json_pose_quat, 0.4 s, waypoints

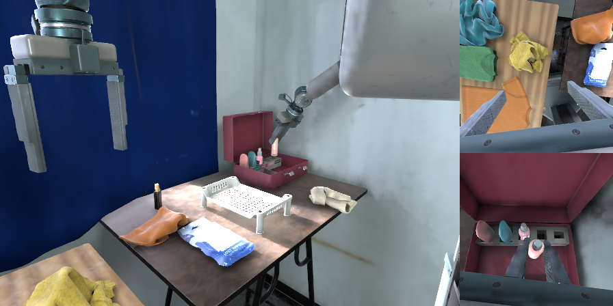R 514 -762 166, 53 -22 -82, -39 -92 0, 28. L 482 199 343, 0 0 -100, 0 -100 0, 128. Base. Camera 70 454 461, 47 -84 -27, -87 -49 1
{"right": {"position": [0.514, -0.762, 0.166], "rotation": [0.057, 0.936, -0.188, 0.292], "gripper": 0.028}, "left": {"position": [0.482, 0.199, 0.343], "rotation": [0.000, -1.000, 0.000, 0.001], "gripper": 0.128}, "base": [0.000, 0.000, 0.000]}

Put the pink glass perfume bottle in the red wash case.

{"right": {"position": [0.569, -0.807, 0.142], "rotation": [0.060, 0.935, -0.190, 0.293], "gripper": 0.024}, "left": {"position": [0.483, 0.199, 0.343]}}
